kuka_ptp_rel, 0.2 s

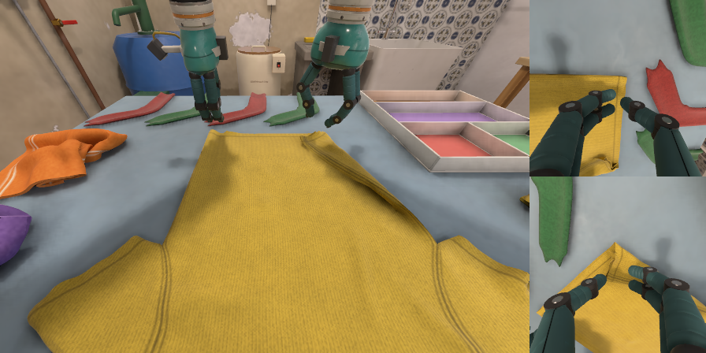R joints 99 39 -100 71 -76 64 -3, 566 -116 70, 7 3 -100, -61 -79 -7, 30, tips 0 -24 145, 12 23 146, -12 23 146. L joints 104 35 -110 69 -73 57 50, 584 104 66, 15 0 -99, 99 0 15, 6, tips 0 12 146, 12 -11 147, -12 -11 146. Torso joints 484. Base. Head 0 41. Camera 192 0 228, 75 0 -66, 0 -100 0

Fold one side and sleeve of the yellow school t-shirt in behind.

R: PTP_REL {A1 -0.61, A2 -0.68, A3 1.06, A4 -1.28, A5 0.45, A6 1.50, A7 -8.79}
L: PTP_REL {A1 -0.07, A2 -0.15, A3 -0.06, A4 0.12, A5 -0.13, A6 -0.17, A7 0.29}
L: GRIP(6.3)
